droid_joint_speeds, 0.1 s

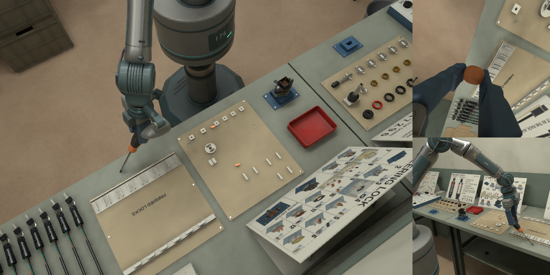R joints 57 37 94 -12 39 49, 347 -548 125, -1 -22 -98, 99 -13 2, 31. Torso joints 165. Camera 792 -682 964, -33 28 -90, 72 69 -5

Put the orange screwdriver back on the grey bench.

[-0.06, 0.16, 0.11, 0.28, 0.03, -0.11, 1.00, 0.000]
